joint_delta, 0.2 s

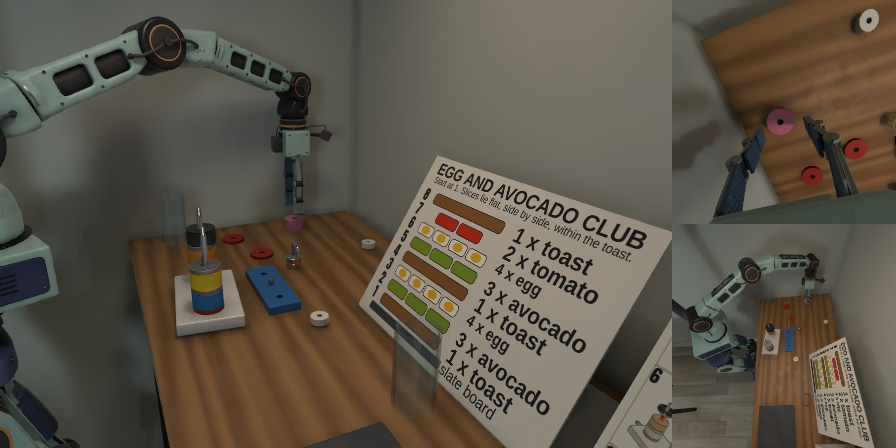R joints -8 65 -11 45 10 71 27, 703 48 74, -2 -1 -100, -45 -89 1, 68. Torso joints 405. Base. Camera -108 -864 452, 68 65 -34, 69 -73 1

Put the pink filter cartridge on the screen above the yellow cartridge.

R499513501480502499505500
